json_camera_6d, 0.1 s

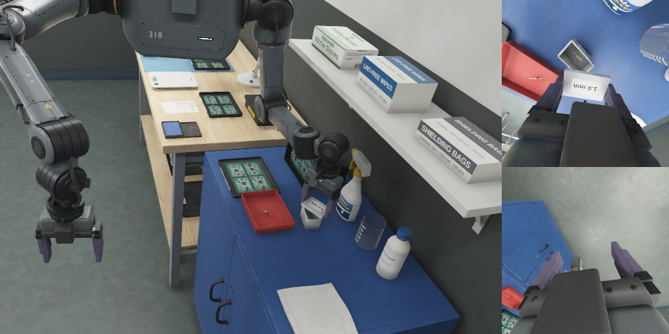R -383 189 928, -13 81 57, -98 -3 -18, 94. L 196 116 1283, -13 81 57, 71 48 -52, 77. Base. Camera 900, 13 -81 -57
{"right": {"position": [-0.383, 0.189, 0.928], "rotation": [0.131, 0.586, -0.800, -0.983, -0.029, -0.182], "gripper": 0.094}, "left": {"position": [0.196, 0.116, 1.283], "rotation": [0.690, -0.336, 0.641, 0.712, 0.477, -0.516], "gripper": 0.077}, "base": [0.000, 0.000, 0.000]}

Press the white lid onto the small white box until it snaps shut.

{"right": {"position": [-0.382, 0.189, 0.928], "rotation": [0.131, 0.585, -0.800, -0.983, -0.029, -0.182], "gripper": 0.094}, "left": {"position": [0.197, 0.110, 1.303], "rotation": [0.855, -0.197, 0.480, 0.502, 0.550, -0.668], "gripper": 0.068}, "base": [0.000, 0.000, 0.000]}
